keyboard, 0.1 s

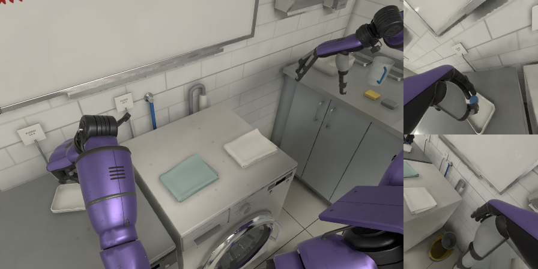R 544 664 1092, 0 100 0, -82 0 58, 168, tips 26 -18 216, 37 182 218, 7 183 219, -22 184 213, -49 181 180. L -415 810 657, 1 100 0, 95 -1 -31, 28, tips 26 -56 217, 41 -111 219, 11 -109 218, -17 -75 98, -39 -73 89. Camera 898, 1 67 74, 100 -1 0

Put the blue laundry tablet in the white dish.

L> a6 f5 s4 x15
